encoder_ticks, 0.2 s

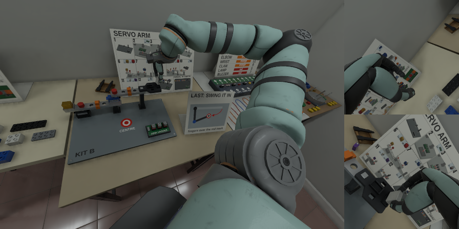R joints 121 99 -100 123 -127 85 -137, 497 -340 971, -11 -1 -99, 95 -30 -10, 10, tips 12 23 104, 13 55 105, 6 38 52. L joints 101 57 -55 69 111 -86 31, 687 190 1056, 3 0 -100, -88 48 -3, 18, tips 13 -18 104, 13 -61 105, 5 -37 62. Torso joints 157. Base. Head -44 41. Camera 179 -59 1262, 37 -52 -77, -67 -72 17
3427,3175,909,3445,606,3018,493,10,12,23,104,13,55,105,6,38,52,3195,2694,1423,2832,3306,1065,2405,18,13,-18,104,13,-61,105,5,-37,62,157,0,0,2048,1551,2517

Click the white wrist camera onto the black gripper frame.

3425,3168,905,3447,583,3036,515,0,14,33,102,14,45,102,6,38,52,3195,2694,1423,2831,3306,1065,2404,18,13,-19,104,13,-60,105,5,-37,61,157,0,0,2048,1552,2517
